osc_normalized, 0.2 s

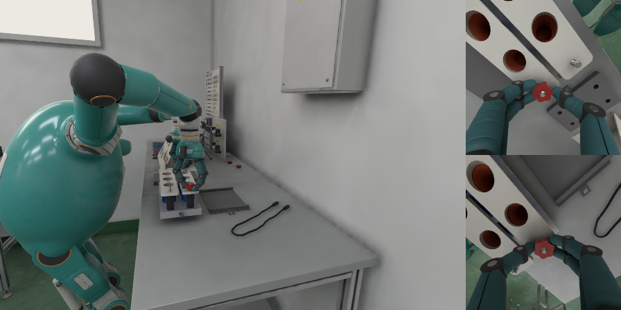R 278 -382 121, 0 0 -100, 57 -82 0, 23, tips 0 -21 145, 12 18 146, -12 20 146. L 355 -140 123, 1 0 -100, -42 91 0, 23, tips 0 21 146, 12 -19 146, -12 -19 146. Base. Camera -48 -1065 390, 57 79 -22, 81 -58 2

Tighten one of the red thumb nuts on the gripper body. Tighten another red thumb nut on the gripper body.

[0.007, 0.004, 0.033, -0.002, 0.003, 0.007, 0.56, 0.000, -0.022, 0.002, 0.000, 0.018, 0.001, 0.000, 0.022, 0.001, -0.004, 0.004, 0.037, 0.001, 0.000, 0.045, 0.56, 0.000, 0.023, 0.003, 0.000, -0.019, 0.002, 0.000, -0.022, 0.003, 0.000, 0.000, 0.000]
